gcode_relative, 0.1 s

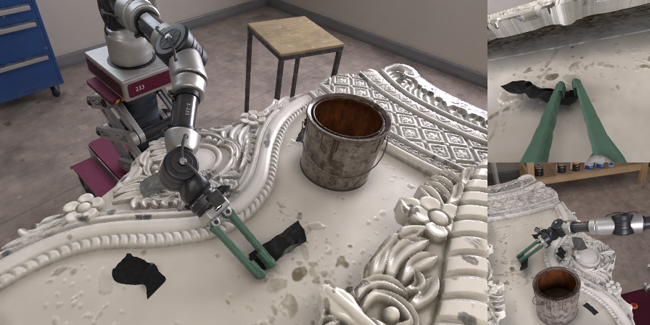R 914 -228 738, 87 12 -48, 12 -99 -2, 14. Camera 1153 -535 1370, -52 52 -67, 69 73 3

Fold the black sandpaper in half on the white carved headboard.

G91 G1 X-0.5 Y-0.3 Z5.0 A0.0 B0.0 C0.0 S26.9
